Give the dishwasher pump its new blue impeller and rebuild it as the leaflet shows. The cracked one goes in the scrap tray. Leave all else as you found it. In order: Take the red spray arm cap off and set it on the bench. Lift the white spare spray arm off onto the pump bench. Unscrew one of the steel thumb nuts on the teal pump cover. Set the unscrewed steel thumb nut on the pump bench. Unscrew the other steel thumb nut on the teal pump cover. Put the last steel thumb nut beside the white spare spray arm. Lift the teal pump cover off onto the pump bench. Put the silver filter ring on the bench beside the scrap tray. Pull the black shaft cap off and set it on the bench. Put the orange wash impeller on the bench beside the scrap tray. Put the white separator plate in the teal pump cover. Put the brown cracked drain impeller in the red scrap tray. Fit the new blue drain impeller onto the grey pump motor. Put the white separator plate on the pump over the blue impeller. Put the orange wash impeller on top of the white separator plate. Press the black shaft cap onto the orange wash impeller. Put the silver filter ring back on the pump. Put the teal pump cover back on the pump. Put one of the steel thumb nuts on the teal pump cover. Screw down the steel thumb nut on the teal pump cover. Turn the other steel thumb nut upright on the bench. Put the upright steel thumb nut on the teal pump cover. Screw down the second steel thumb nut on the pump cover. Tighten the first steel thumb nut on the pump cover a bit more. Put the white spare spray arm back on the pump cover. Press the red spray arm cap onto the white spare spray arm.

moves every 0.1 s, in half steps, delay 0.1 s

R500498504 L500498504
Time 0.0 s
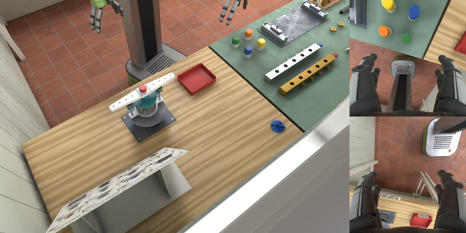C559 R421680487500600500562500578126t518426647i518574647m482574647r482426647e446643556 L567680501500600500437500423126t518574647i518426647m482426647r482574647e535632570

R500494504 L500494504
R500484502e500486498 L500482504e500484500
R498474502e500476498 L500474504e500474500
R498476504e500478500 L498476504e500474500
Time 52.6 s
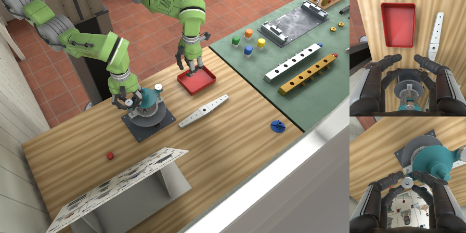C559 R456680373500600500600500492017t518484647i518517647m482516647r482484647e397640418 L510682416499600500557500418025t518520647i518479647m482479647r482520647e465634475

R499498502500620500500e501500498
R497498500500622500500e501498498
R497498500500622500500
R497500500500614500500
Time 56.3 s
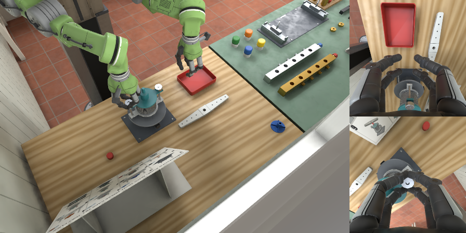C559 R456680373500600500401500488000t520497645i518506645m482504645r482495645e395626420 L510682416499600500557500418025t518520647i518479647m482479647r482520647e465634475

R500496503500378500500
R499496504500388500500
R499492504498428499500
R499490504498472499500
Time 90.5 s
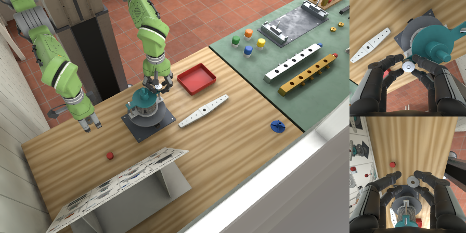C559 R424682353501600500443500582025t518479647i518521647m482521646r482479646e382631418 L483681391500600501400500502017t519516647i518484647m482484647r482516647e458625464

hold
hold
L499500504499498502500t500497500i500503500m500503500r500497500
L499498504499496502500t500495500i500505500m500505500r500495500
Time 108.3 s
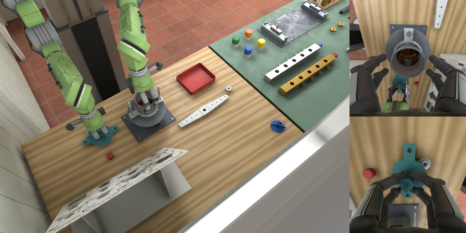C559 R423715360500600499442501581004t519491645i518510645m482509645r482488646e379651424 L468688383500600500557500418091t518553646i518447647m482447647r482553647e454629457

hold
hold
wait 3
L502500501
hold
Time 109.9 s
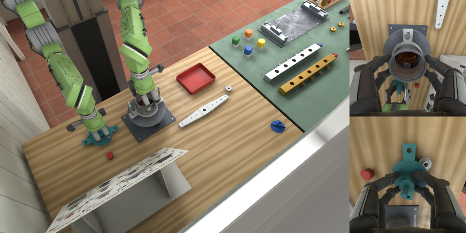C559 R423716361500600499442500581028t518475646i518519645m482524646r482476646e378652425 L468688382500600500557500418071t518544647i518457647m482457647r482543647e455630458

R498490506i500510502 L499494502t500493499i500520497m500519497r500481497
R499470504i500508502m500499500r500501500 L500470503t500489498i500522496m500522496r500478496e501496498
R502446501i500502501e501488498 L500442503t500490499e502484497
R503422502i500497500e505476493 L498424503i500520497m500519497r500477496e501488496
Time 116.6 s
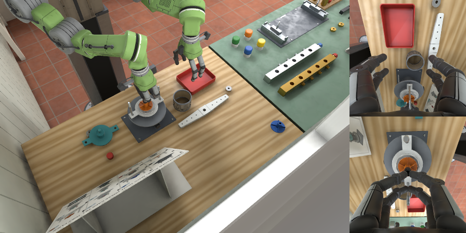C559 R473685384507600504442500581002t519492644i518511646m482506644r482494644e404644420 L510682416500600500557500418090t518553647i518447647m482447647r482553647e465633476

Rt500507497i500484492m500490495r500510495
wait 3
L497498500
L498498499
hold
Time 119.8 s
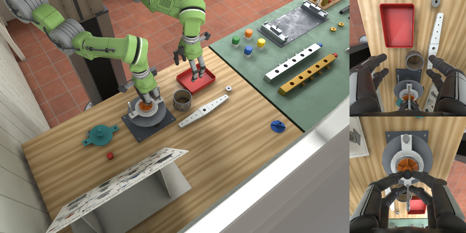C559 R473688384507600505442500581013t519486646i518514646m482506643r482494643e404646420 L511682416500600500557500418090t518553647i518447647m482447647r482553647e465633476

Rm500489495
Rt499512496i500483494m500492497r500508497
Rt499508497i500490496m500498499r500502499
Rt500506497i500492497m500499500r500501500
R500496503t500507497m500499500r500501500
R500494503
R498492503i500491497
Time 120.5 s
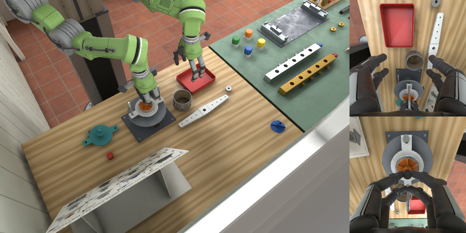C559 R473688384507600505442500581014t519485646i518515646m482507644r482493644e404645420 L510682416500600500557500418090t518553647i518447647m482447647r482553647e465633476

R498490503t500509497i500489496m500496499r500504499
Rt500511496i500487495m500494497r500506497
R499490502t500512495i500485494m500493496r500508496
Rt500514494i500483492m500491495r500509495
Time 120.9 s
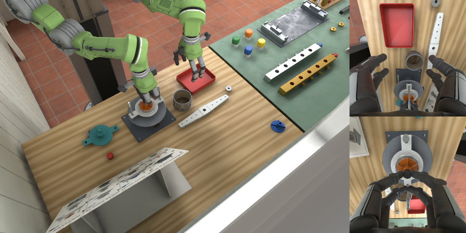C559 R473688385507600505442500581013t519485647i518514646m482506644r482493644e404645420 L511682416500600500557500418090t518553647i518447647m482447647r482553647e465633476

Rt499515494i500481492m500489495r500511495
Rt499515494i500480491m500489495r500511495
Rt500510496i500487495m500495498r500505498
Rt500506497i500492497m500499500r500501500
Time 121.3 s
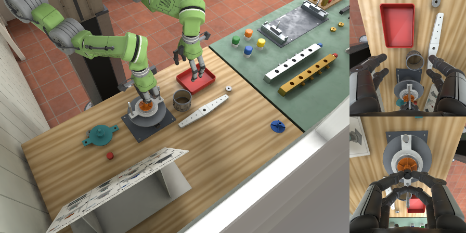C559 R473686385507600505442500581012t518486647i518514646m482505643r482494643e404645420 L510682416500600500557500418090t518553647i518447647m482447647r482553647e465633476

hold
hold
R498498503m500499499
hold
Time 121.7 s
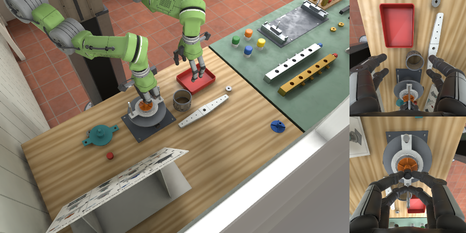C559 R473687385507600505442500581013t518486646i518515646m482506644r482493644e404645420 L511682416500600500557500418090t518553647i518447647m482447647r482553647e465633476

hold
R499500502
hold
R499486502t500506498m500499500r500501500 L489494495t500491500i500506500m500506500r500494500
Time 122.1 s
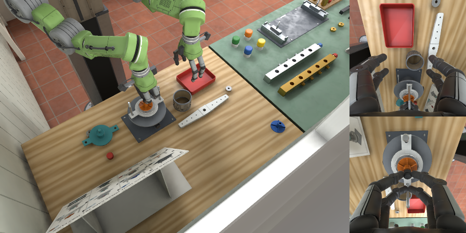C559 R473687385507600505442500581013t518486646i518515646m482507644r482493644e404645420 L511682416500600500557500418090t518553647i518447647m482447647r482553647e465633476

R497464500i500492497r500499500 L471484482t500486500i500511500m500511500r500489500
R491450496t500505498i500493497m500500501 L453474470t500487500i500512500m500512500r500488500
R482448487t500505499i500493498 L439468458t500494500i500512500m500512500r500488500
R468456473m500501500 L431470452i500512500m500512500r500488500
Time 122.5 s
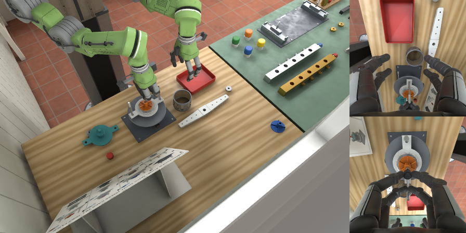C559 R472679384507600504442500581013t518486646i518515646m482507645r482492644e404641419 L504679411500600500557500418066t518539647i518458646m482458646r482542647e463631473

R450468453i500494498 L426474448t500498500i500512500m500512500r500488500
R433482439t500505498i500493497m500500499 L427482447t500492500i500512500m500512500r500488500
R422492431i500493498 L426490446t500488500i500505500m500505500r500495500
R420500429500500500500t500504498r500499500 L429496448t500489500i500505500m500505500r500495500
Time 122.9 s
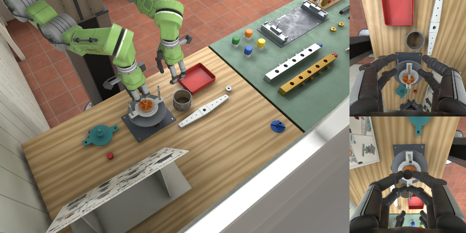C559 R461673373507600505442500581013t518486647i518515646m482508644r482492644e398638415 L489674400500600500557500418047t518534647i518471647m482472647r482529647e460629467

R420504429t500505498i499492497m500499500r500501500 L429496448t500498499i500505499m500505499r500494499
R423512432500500500500t500504499i499493498m500501501r500499501 L430498451t500496498i500512497m500512497r500488497e482492466
R426524431t500505498i499493497r500501500 L431500452t500498500i500501500m500501500r500499500
R429538433i499494498r500499500 L438506456t500494499i500503499m500503499r500497499
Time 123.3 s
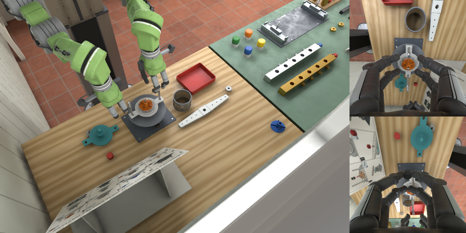C559 R445676358508600505442500581013t518485647i518515646m482508644r482492645e392638410 L474674388500600501557500418031t518526646i518479645m482480645r482520645e456628459

R432550437t500505498i499494498 L449518464t500499501i500495502m500495502r500505502
R435556440t500505498i499493497m500499499r500501499 L464530478
R436556441t500506498i499491497m500497499r500503499 L478540487497500500500t500502501
R435554442t500507497i499490496m500496498 L487546494r500502500
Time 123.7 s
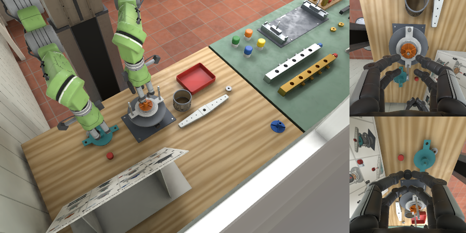C559 R431687344508600506442500581013t518486647i518515646m482508644r482492644e387642405 L465679381500600501557500418033t518524646i518476647m482476647r482524647e453631455

R435554442t500508497i499489496m500496498r500504499 L496548499
R440556446t500509497i499487495m500495498r500505498 L500546503
R451558456i499487495m500495498r500506498 L502542504
R464558468t500510497i499486495m500494498 L502530504
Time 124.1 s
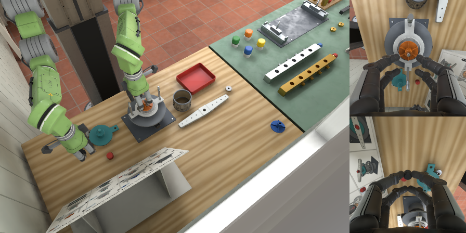C559 R418699331508600506442500581012t518486647i518514646m482506644r482493644e383644398 L464689380500600500557500418034t518525647i518475647m482475647r482525647e453636455

R475556480i499486495
R485556490i499486495
R493556495e500498493 Le501502498
R500554500
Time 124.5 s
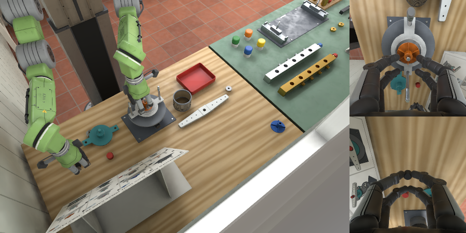C559 R413712326508600506442500581011t518487647i518514646m482506644r482494644e382645396 L464692380500600500557500418034t518525647i518475647m482475647r482525647e453637456

R502550504
R501538506
R502516504
hold
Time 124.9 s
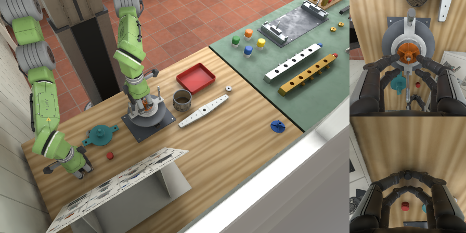C559 R413720326508600505442500582011t518488647i518515646m482506644r482494644e382646395 L464692380500600500557500418034t518525647i518475647m482475647r482525647e453637456

hold
L500500500
Rt500504499i499493498m500497499r500503499 Lt500494500i500506500m500506500r500494500
R501506506t500499500i500499500m500499500r500501500 Lt500489500i500512500m500512500r500489500
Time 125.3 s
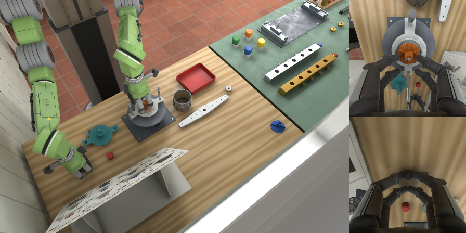C559 R413720326508600504442501582011t518488647i518515646m482506644r482494644e383646395 L464692380500600500557500418034t518525647i518475647m482475647r482525647e453637456

Ri500501500m500501500r500499500 L502498501t500488500i500513500m500513500r500488500
Rt500498500i500502500m500502500r500498500 Lt500498499i500503499m500503499r500497499
Rt500498500i500502500m500502500r500498500 Lt500496498i500506497m500506497r500494497
R500504507t500496500i500503500m500503500r500497500 Lt500492496i500512494m500510495r500490495
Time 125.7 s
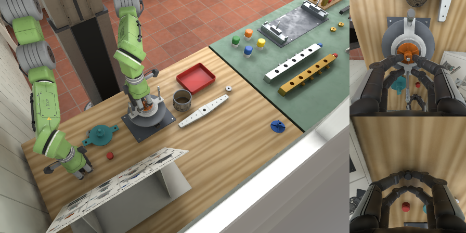C559 R413720326507600504442501581013t518487646i518516646m482508644r482492644e383646395 L464692380500600500557500418016t518516647i518484647m482486646r482515646e453637455

R500500507t500490500i500510500m500511501r500489501 Lt500490496i500514494m500513494r500487495
R501498506t500482501i500518501m500518502r500483502 Lm500509496r500491497
R501480506t500476500i500525500m500522502r500479502 Lt500491497i500513495
R503448507t500473498i500529499m500522501r500478501 Lm500505498
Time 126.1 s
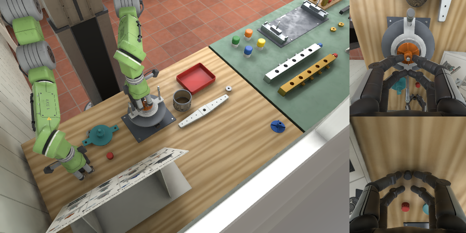C559 R413720326507600505442500582038t518473647i518527646m482520646r482480646e382646396 L464692380500600500557500418012t518514646i518486645m482494643r482507643e453637456

R509418511t500482499i500520499m500521500r500479500 L500482503
R520404524t500488500i500514500m500520500r500480500 L499454504
R536406540500500503500t500490501i500511501m500519500r500481500 L501430506
R551418553t500490501i500509501m500516500r500484500 L503420507
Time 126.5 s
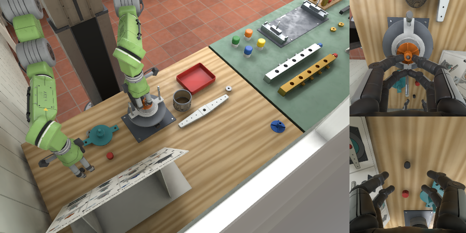C559 R415704329508600504442501582086t518450646i518552646m482546647r482455647e383644400 L464686380500600499557499418012t518514646i518486646m482494643r482507643e453634455

R564428562500500503500i500505501 L513426519
R569434565500500503500i500501500 L531442543
R569436568500500503500 L547464569
R567438569499500504500 L557484589
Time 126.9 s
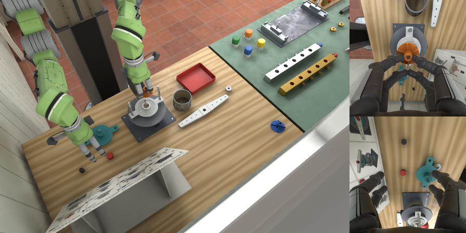C559 R428689341506600503442501582101t518441647i518558647m482558647r482442647e387641407 L468672385500600499557499418012t518514646i518486646m482494643r482507643e455629461

R568438570 L560496598
R570440571499500502500e519486508 L562502600e506512568
R573452573500500503500 L557518596e502524563
R578470574500500503500 L548542588
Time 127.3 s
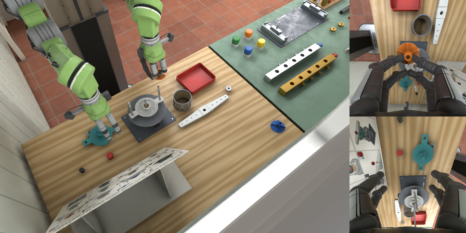C559 R442677356504600501442501582101t518441647i518558647m482558647r482442647e393638412 L481671405500600498557499418012t518514646i518486646m482494643r482507643e456632477

R579484575500500503500 L536568574
R578494577499500502500 L520594558
R573500573499500502500 L507602542
R568508567499500502500 L503598534
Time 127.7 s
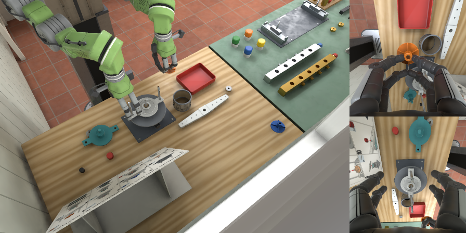C559 R459674372501600500442500582101t518441647i518558647m482558647r482442647e401637417 L487687419499600499557500418012t518514646i518486646m482494643r482507643e453642487

R553522554 L502586526
R534538539500500500500 L500574517
R517552521 L499566509
R504558508 L497562505
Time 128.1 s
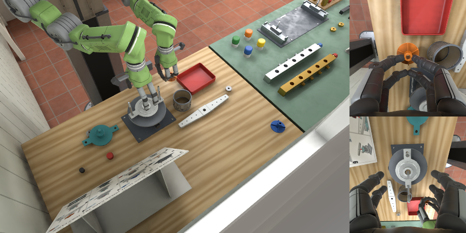C559 R469680382499600500442500582101t518441647i518558647m482558647r482442647e405642419 L488705424499600500557500418012t518514646i518486646m482494643r482507643e451649491

R499560502 L496558502
R497560500 L496554502
R496556499 L499540502
R497552500 L499520502
